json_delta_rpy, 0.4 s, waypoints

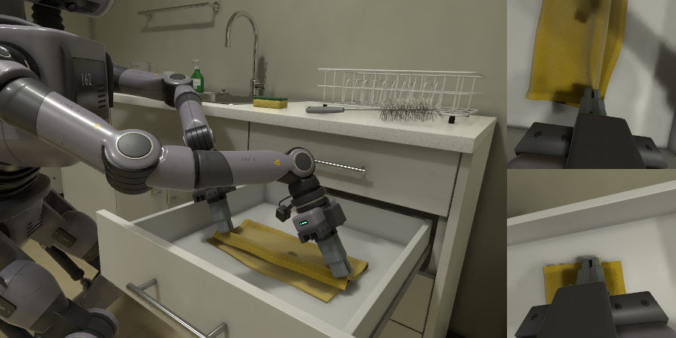R 672 -349 665, 40 -37 -84, -71 -71 -2, 5. L 466 -161 664, 30 -29 -91, -70 -72 0, 3. Camera 431 -877 998, 13 96 -26, 99 -12 5

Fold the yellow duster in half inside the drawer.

{"right": {"position": {"x": 15.1, "y": 14.5, "z": 42.9}, "rotation": {"roll": 0.0, "pitch": 0.0, "yaw": 0.1}, "grip": 0.08}, "left": {"position": {"x": 17.4, "y": 17.6, "z": 43.3}, "rotation": {"roll": 0.1, "pitch": 0.0, "yaw": 0.0}, "grip": 0.01}}
